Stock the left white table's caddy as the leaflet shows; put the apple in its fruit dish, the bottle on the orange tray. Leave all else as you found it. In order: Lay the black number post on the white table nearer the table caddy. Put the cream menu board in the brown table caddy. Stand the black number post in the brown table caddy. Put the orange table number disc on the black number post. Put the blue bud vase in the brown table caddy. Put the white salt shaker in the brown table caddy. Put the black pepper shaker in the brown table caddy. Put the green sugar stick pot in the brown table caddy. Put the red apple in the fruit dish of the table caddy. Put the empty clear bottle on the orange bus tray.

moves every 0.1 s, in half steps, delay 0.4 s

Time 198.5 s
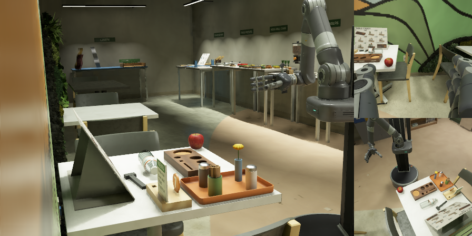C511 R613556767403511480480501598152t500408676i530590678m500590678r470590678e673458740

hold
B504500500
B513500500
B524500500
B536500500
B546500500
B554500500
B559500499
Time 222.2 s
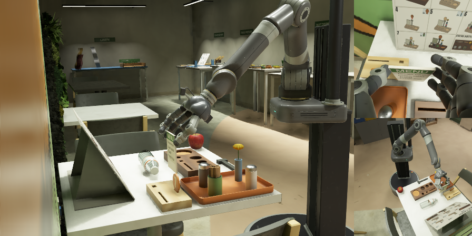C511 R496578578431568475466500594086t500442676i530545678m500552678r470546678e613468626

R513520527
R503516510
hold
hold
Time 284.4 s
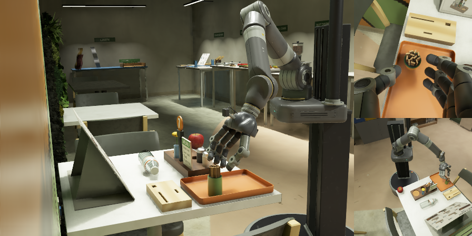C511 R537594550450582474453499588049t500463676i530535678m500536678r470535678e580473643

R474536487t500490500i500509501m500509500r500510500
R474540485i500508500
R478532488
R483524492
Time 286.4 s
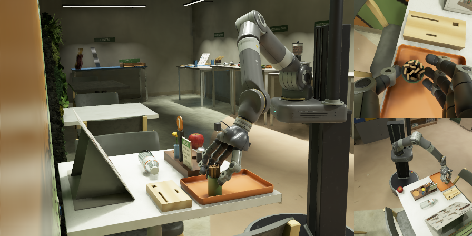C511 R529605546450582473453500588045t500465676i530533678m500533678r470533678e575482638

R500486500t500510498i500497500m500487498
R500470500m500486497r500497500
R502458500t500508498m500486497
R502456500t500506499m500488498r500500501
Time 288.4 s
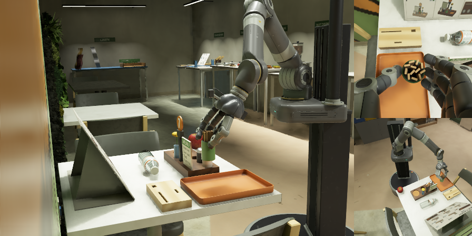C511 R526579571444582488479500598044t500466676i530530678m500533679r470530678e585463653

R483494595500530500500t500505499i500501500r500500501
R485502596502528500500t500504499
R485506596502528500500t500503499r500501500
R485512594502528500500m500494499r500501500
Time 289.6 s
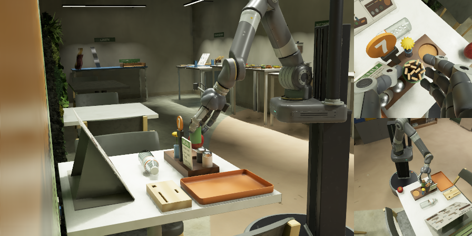C511 R517582626449582525544500590043t500467676i530528677m500533679r470528678e594453667

hold
Rm500493498
hold
hold
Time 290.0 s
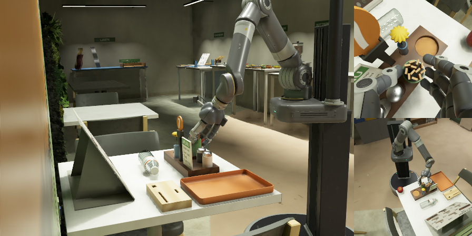C511 R517594627452582531554500584043t500467676i530528677m500533679r470529678e585461659

R502504498502500498500
R504510496t500505499
R502516496502500500500
R500522500
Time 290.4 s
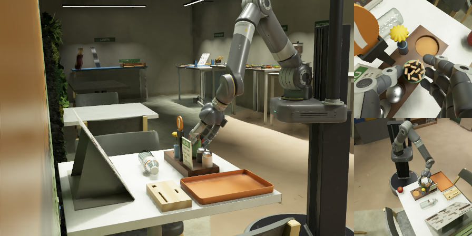C511 R517594626452582531554500584043t500467676i530528677m500533678r470529678e584461659

R500524502
R502524502
R502524500
R500522500
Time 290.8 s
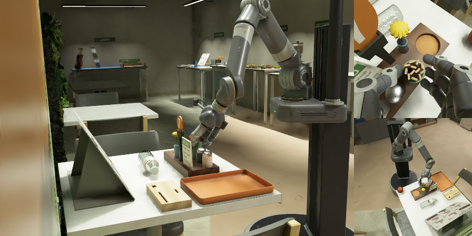C511 R517597626453582532554498584043t500467676i530528677m500533678r470529678e583463657

R500512500e488508501
Re493504505
hold
hold
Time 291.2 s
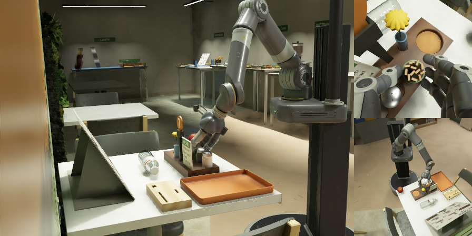C511 R517603626453582532554498584043t500467676i530528677m500533678r470529678e580466655

Rt500503499m500495499
R500502502t500501500m500498500
Rt500499500i500501500m500501500r500501500
Rt500498500i500503500m500502500r500503500
Rt500497500i500504500m500503500r500504500
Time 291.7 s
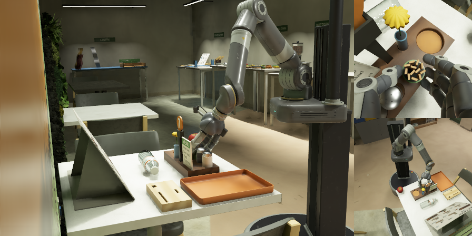C511 R517603626452582532554499584043t500467676i530528677m500533678r470529678e579467655

R500500500t500496500i500505500m500504500r500505500
Rt500489499i500513500m500511499r500512500
Rt500481500i500520501m500518500r500520501
Rt500481500i500519501m500516500r500519501
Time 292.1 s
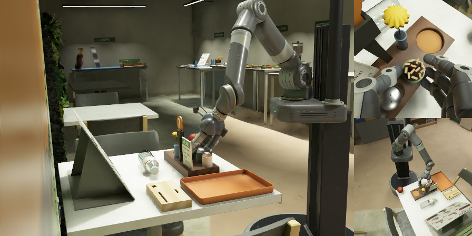C511 R517604626453582532554499584046t500465676i530530677m500535679r470530678e579467655

Rt500487500i500513500r500513500
hold
hold
hold
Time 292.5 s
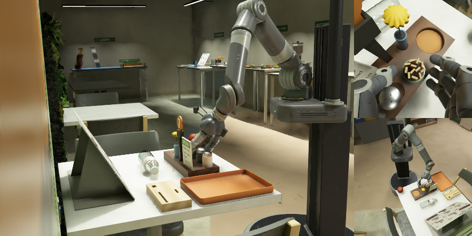C511 R517604626453582532554499584074t500452676i530546678m500549678r470546679e579467655

hold
R500496500
R500474500500494500500
R502448504500486500500
R504426516500478498500
R504422530500474498500
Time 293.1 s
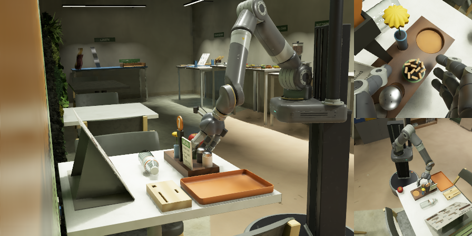C511 R517604626453582532554499584089t500443676i530555678m500555678r470555678e579467655

R503442558498474498500
R504468584498474498500
R505482596500474498500
R508488598500476498500
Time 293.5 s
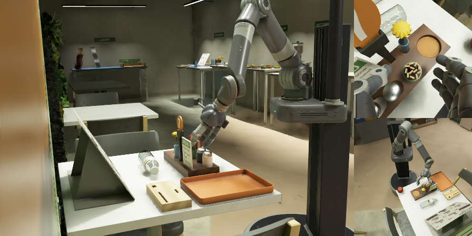C511 R518593627450582527545498589089t500443676i530555678m500555678r470555678e585460662

R508496598500476500500
R503502596500476500500
R497508579500480498500
R491514561498484498500
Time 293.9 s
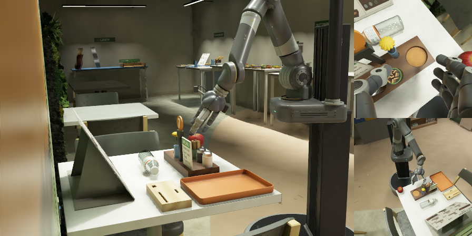C511 R518584644446583516526499597089t500443676i530555678m500555678r470555678e599449676

R486518554500486498500
R488518554500486500500
R492516551500488500500
R496518551500488500500
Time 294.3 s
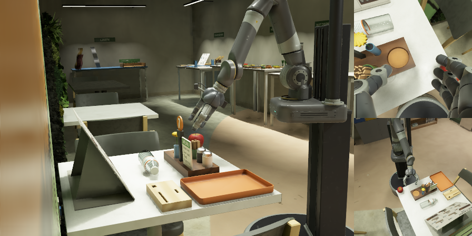C511 R519584664445583505508499600089t500443676i530555678m500555678r470555678e608445684

R498518551500486500500
R504518552498486500500e492508555
R512518551498488500500
R518518552500486500500
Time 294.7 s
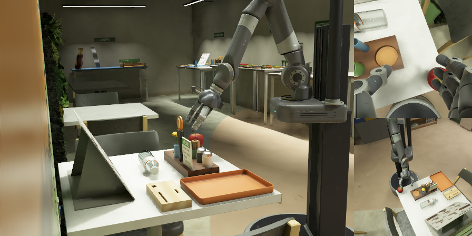C511 R517588675445584499498499600089t500443676i530555678m500555678r470555678e605446691

R520518550500486500500e506510564
R523516542500488500500
R517512524
R507504509500498500500
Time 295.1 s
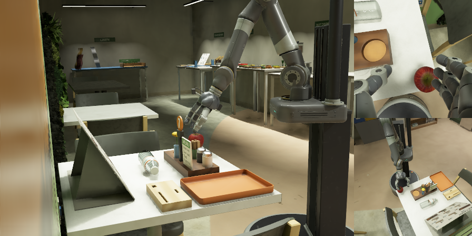C511 R518592686446584493488500599089t500443676i530555678m500555678r470555678e602448703

hold
hold
R498524502t500497500i500502500m500503500r500503500
R495548505t500495500i500505500m500506500r500505500
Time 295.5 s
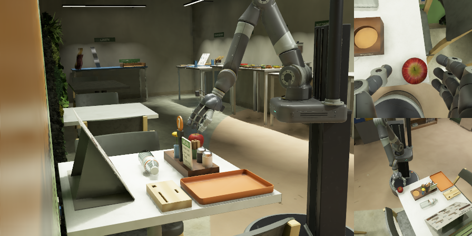C511 R522596695446584489480500598089t500443676i530555678m500555678r470555678e604450715

R494550503t500495500
R498542502
R500534502500500500500
R498526502
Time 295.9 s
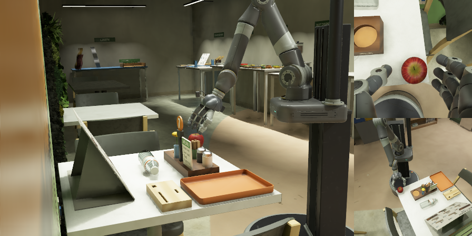C511 R523598696447584489479500598090t500442676i530556678m500556678r470556678e602452716

R498514502
hold
hold
hold
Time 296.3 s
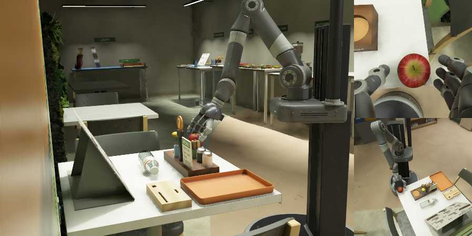C511 R522608696447584489479500598099t500438676i530560678m500560678r470560678e591458721

hold
Rt500510500i500491500m500492500r500492500
Rt500514500i500488500m500489500r500489500
Rt500512500i500488500m500489500r500489500
Rt500506500i500488500m500489500r500488500
Rt500508500i500495500m500489500r500490500
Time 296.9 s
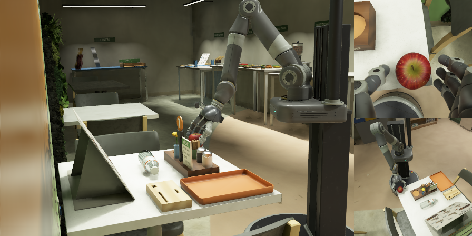C511 R521610696447584489479500598100t500438676i530560678m500561678r470560678e590460722

Rt500504500i500495500m500495500r500495500
Rt500500499i500499500m500500499r500500499
Rt500505499i500497499m500497499r500499499
Rt500510498i500495499m500494499r500496499
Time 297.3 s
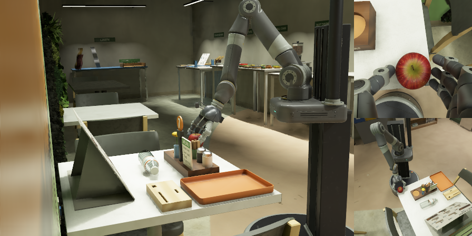C511 R521610696447584489479500598075t500450676i530546678m500548678r470547678e590460722

Rt500514498i500494499m500492499r500494499
R500498500m500491499r500495500
R500496500t500513499i500494500m500487499r500494500
R500488500i500493500m500485499
R500474500t500513498m500485498
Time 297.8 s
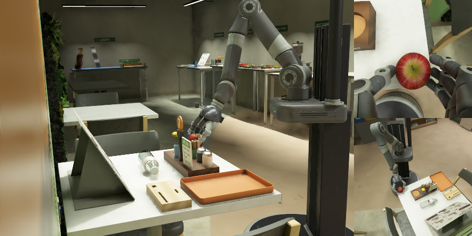C511 R521610696447584489479500598070t500453676i530541677m500546678r470541677e590460722

R500460500t500514498
R500450500i500494499m500486498
R500458500
R500480500
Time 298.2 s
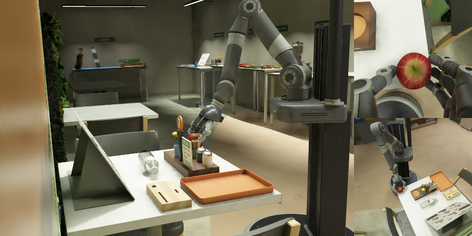C511 R521609696447584489479500598068t500455676i530539678m500547678r470536677e591459722

hold
R500500500
hold
hold
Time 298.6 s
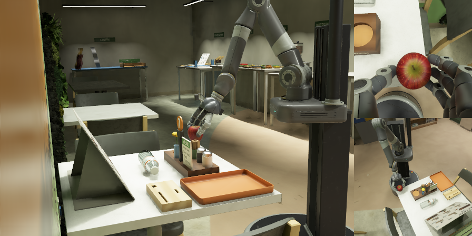C511 R521599696447584489479500598068t500455676i530538678m500546678r470536677e600453718

R497496472500498500500
R491494443500496500500
R487490421500494500500
R483488411500492500500
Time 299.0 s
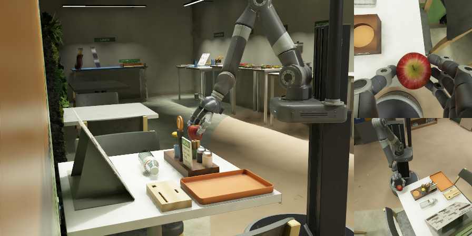C511 R521599696447584489479500598068t500455676i530538678m500546678r470536677e600453718

R485488405500492500500
R486488401500494500500
R484488403500494500500
R477490410500490500500e482504452
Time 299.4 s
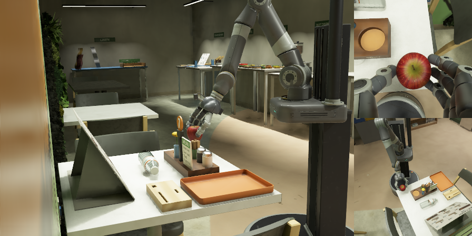C511 R520598685447584487476500597068t500455676i530538678m500546678r470536677e598452711

R461496426500482500500e468516482
R445506446500476500500
R452520467500480502500
R472532485498488502500
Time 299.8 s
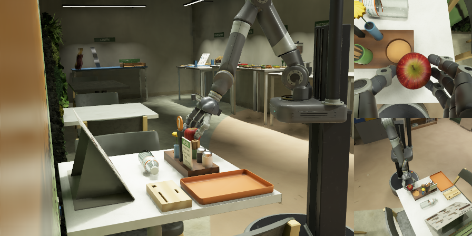C511 R516596664448584484471500596068t500455676i530538678m500546678r470535677e594451696

R489532495
R496526502
R500514502500500500500
hold
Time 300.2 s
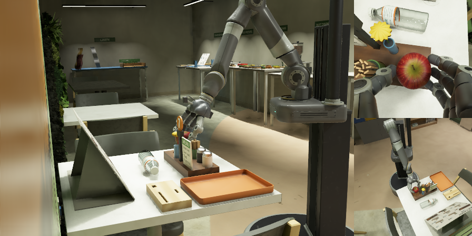C511 R506597651451584478458499591068t500455676i530538678m500546678r470535677e585455693

hold
R502500500
Rt500511499i500495499m500489499
R500500500t500504500i500498500m500496500r500499500
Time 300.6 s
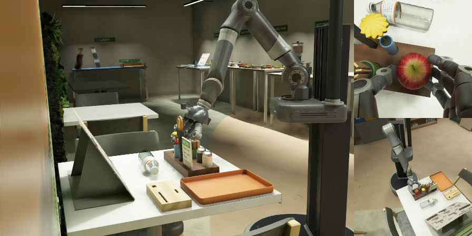C511 R504603650451584476456500590068t500455676i530538678m500546678r470535677e579460696

Rt500499500i500501500m500501500r500501500
Rt500498500i500502500m500502500r500502500
Rt500497500i500503500m500503500r500504500
Rt500496500i500504500m500504500r500505500
Rt500489500i500514500m500510500r500516501
Ri500514500r500516501
Rt500494500m500503500
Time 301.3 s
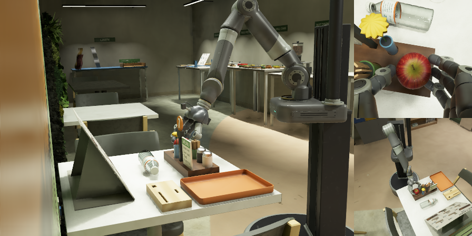C511 R504603650451584476456500590072t500452676i530540678m500548679r470537677e579460696

hold
hold
hold
R500496500500498500500r500501500
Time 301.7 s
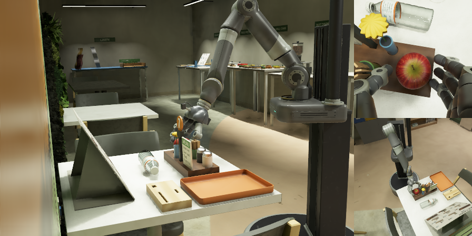C511 R504603650451584476456500590090t500443676i530553678m500557679r470552679e579460696

R500474502500490500500
R500446502500480500500
R500426502500472500500
R498418502500466500500
R494416503500464498500
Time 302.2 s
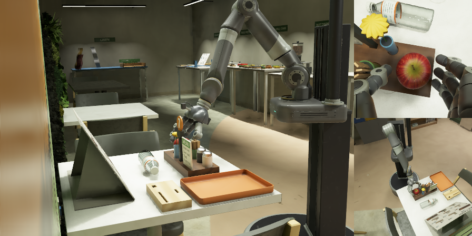C511 R504601650452584474453500588090t500443676i530555678m500556679r470555678e581459698

R492416501500464498500
R481430494500464500500
R468448486498466500500
R451472478498466498500
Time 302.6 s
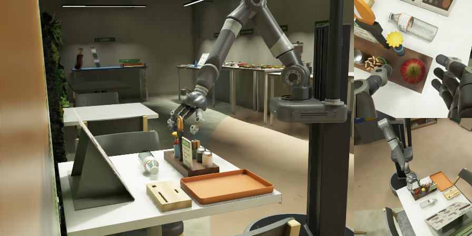C511 R505586650458584466436499577090t500443676i530555678m500556679r470555678e590454705

R436492471500464498500
R427506464500464498500
R423514463500466500500
R421516463500468500500
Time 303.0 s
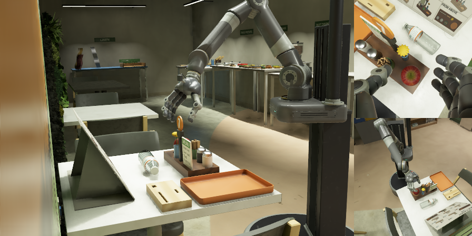C511 R498572647470584455416499554090t500443676i530555678m500556679r470555678e591456715

R421516461500468500500
R427520460500466502500
R437526457498466502500
R455544459500468502500
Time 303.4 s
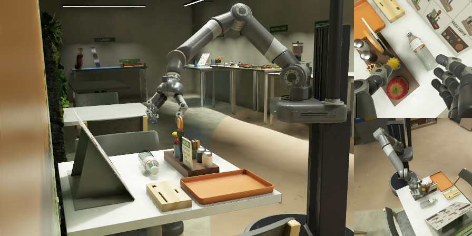C511 R484574640483585450405500532090t500443676i530555678m500556679r470555678e576467716

R473562463500468502500
R489574475500468502500
R495580491500468500500
R498574498500472500500
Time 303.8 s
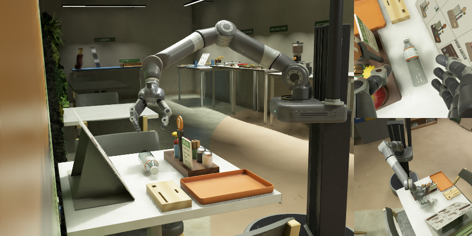C511 R469579631497585447400500506090t500443676i530555678m500556679r470555678e557486710

R498560500500478502500
R500532500500488502500
hold
hold
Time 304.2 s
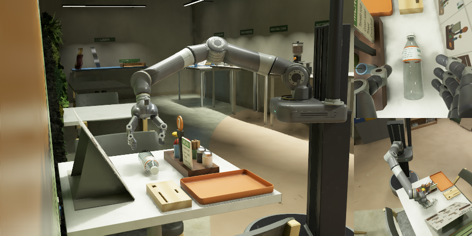C511 R467596627511585448402501480090t500443676i530555678m500556679r470555678e546505702

hold
R500500500
R501508494t500501500i500499500m500501500
R506526481t500505500i500497500m500498500r500498500
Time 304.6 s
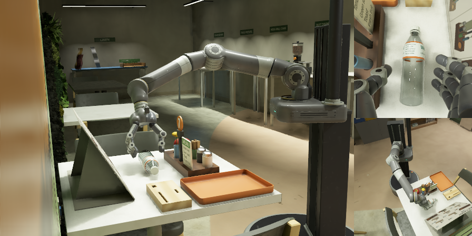C511 R467602627514585449404500473090t500443676i530555678m500556679r470555678e543513699

R507538473t500501500i500499500m500501500r500500499
R507536475t500506499i500497500m500497499r500497499
R506528479t500500499i500499500m500498499r500498500
R506522481t500503500i500497500r500498500
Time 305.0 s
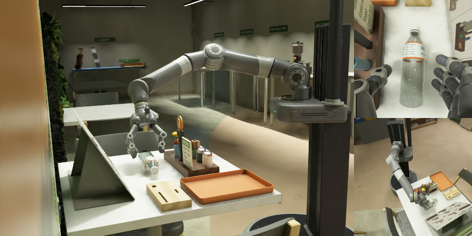C511 R467604626514585449404500473089t500443676i530555678m500556679r470555678e543513699

R505516487t500498500i500500501m500499500r500500501
R502506496i500501500
R500500500i500501500
hold
